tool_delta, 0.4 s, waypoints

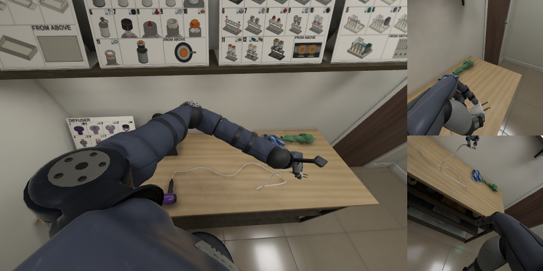R 543 566 -160, 0 100 0, 13 0 99, 96, tips 15 -12 123, 21 106 124, 4 106 125, -13 107 122, -28 104 102. L 391 518 253, 48 82 -31, -55 1 -84, 11, tips 16 -29 124, 15 -65 125, 7 -45 63, -10 -43 56, -22 -42 50. Base. Head 37 49. Camera 848, 0 75 66, 100 0 0

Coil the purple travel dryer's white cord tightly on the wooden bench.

R500500500t500500500 L400557526479477543489t501489497i502511497r500500500l501501501 B500500500
